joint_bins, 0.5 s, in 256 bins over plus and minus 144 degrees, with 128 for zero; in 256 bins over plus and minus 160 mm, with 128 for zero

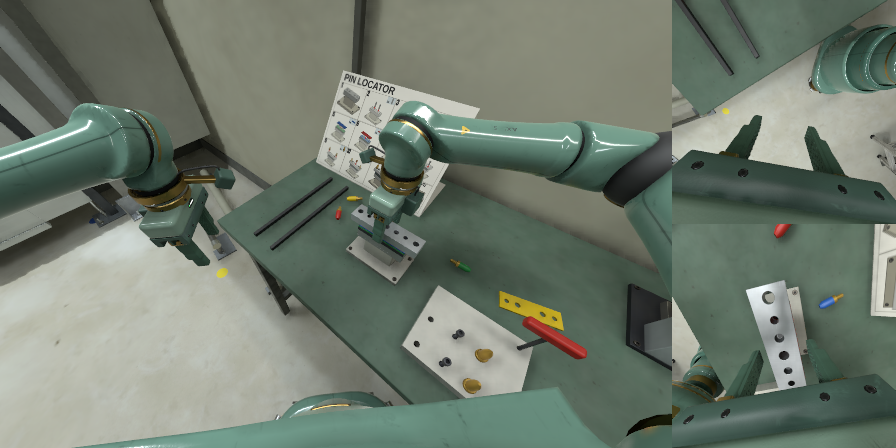R joints 94 38 -89 111 -128 110 -6, 442 -146 123, 0 -1 -100, 69 -72 0, 61. L joints 90 53 -79 121 129 -118 18, 414 214 148, -1 -2 -100, -100 -1 1, 61. Torso joints 320. Base. Camera 150 -7 501, 63 -6 -77, -10 -100 0

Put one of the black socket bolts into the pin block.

134 128 130 127 132 133 125 141 132 128 128 127 133 126 129 141 128 128 128 128
